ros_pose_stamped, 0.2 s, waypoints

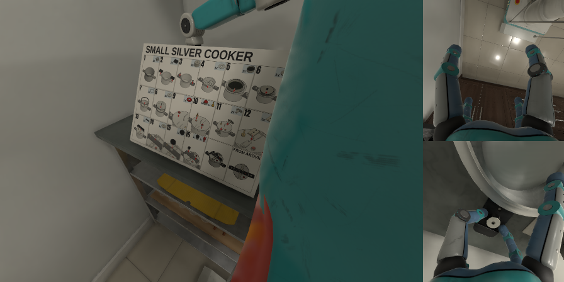R 497 -597 94, 0 -1 -100, 27 96 0, 32, tips 0 -23 123, 95 0 109, 0 23 123, -96 0 109. L 300 297 167, 0 0 -100, -50 -87 0, 126, tips 0 73 123, 73 0 123, 0 -73 123, -73 0 123. Base. Head -60 38. Camera 119 -75 294, 39 -68 -62, -87 -50 0
right_pose: {position: {x: 0.4968, y: -0.5965, z: 0.0939}, orientation: {x: 0.138, y: 0.990, z: -0.003, w: 0.001}}
right_gripper: {position: 0.0319}
right_thumb: {thumb_x: 0.0000, thumb_y: -0.0226, thumb_z: 0.1233}
right_index: {index_x: 0.0950, index_y: 0.0000, index_z: 0.1094}
right_middle: {middle_x: 0.0000, middle_y: 0.0227, middle_z: 0.1234}
right_ring: {ring_x: -0.0958, ring_y: 0.0000, ring_z: 0.1089}
left_pose: {position: {x: 0.2997, y: 0.2975, z: 0.1673}, orientation: {x: -0.966, y: 0.258, z: 0.000, w: 0.001}}
left_gripper: {position: 0.1261}
left_thumb: {thumb_x: 0.0000, thumb_y: 0.0727, thumb_z: 0.1231}
left_index: {index_x: 0.0728, index_y: 0.0000, index_z: 0.1231}
left_middle: {middle_x: 0.0000, middle_y: -0.0728, middle_z: 0.1231}
left_ring: {ring_x: -0.0728, ring_y: 0.0000, ring_z: 0.1231}
base: {forward: 0.0000, left: 0.0000, turn_left: 0.000}
head: {pan: -1.046, tilt: 0.662}

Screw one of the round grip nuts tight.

right_pose: {position: {x: 0.4967, y: -0.5970, z: 0.0930}, orientation: {x: -0.010, y: 1.000, z: -0.002, w: 0.002}}
right_gripper: {position: 0.0320}
right_thumb: {thumb_x: 0.0000, thumb_y: -0.0227, thumb_z: 0.1233}
right_index: {index_x: 0.0966, index_y: 0.0000, index_z: 0.1087}
right_middle: {middle_x: 0.0000, middle_y: 0.0230, middle_z: 0.1236}
right_ring: {ring_x: -0.0963, ring_y: 0.0000, ring_z: 0.1085}
head: {pan: -1.044, tilt: 0.663}
